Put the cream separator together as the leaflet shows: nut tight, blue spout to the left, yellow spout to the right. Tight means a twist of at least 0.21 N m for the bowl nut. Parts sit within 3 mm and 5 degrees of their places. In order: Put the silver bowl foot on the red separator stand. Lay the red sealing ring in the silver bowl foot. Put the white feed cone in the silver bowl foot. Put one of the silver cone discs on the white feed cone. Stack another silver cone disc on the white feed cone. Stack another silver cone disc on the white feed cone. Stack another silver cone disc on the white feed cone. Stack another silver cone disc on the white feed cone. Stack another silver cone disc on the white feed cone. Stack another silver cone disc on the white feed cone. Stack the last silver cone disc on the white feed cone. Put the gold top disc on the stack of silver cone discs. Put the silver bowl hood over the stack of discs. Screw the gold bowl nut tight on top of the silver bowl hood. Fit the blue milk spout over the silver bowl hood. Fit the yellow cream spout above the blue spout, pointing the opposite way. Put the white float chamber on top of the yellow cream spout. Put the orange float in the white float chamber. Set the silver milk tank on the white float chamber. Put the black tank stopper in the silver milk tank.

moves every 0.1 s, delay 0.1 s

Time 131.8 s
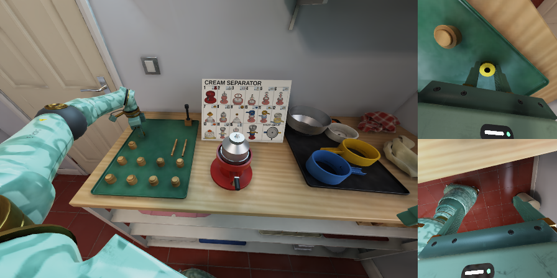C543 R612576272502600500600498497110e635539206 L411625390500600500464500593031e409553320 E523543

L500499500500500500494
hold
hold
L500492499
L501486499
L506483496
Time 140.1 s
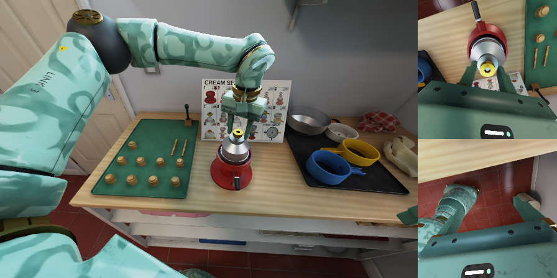C543 R612576272502600500600498497110e635539206 L525575335500600500414500552045e453512323 E523543

hold
L500500500500496500500
L500500500500477500500
L500499500500456500500
L499499500500446500500
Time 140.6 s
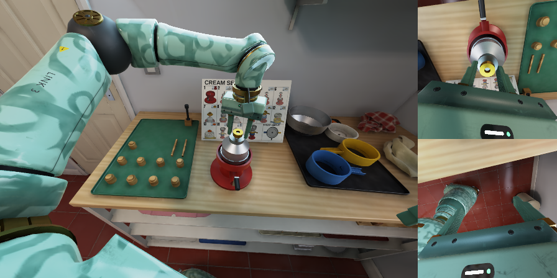C543 R612576272502600500600498497110e635539206 L525575336500600500405500530042e453513323 E523543

L499500499500444500500
L500500499500444500500
L500499500500444499500
L500499500500444499500
L499500500500444500500
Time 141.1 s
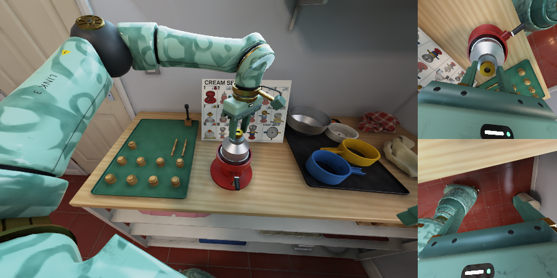C543 R612576272502600500600498497110e635539206 L524575336501600500427501432042e453514324 E523543

L500500500500445500500
L500499499500445500500
L499499499500444500500
L499500500500444500500
L500500500500444500500
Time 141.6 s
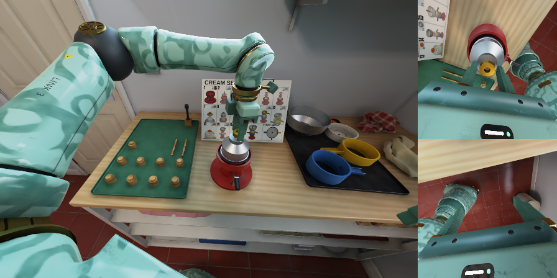C543 R612576272502600500600498497110e635539206 L523575335500600500522500403042e452516325 E523543

L500500500500444500500
L500499499500444500500e500508503
L499499499500445500500
L499500499500445500500
L500500500500444500500
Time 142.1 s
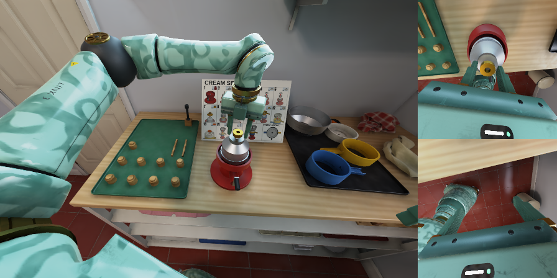C543 R612576272502600500600498497110e635539206 L523575335500600500598500481042e452520326 E523543

L500500500500444500500
L500500499500444500500
L500499499500444500500
L499499499500445501500
L499500500500445500500
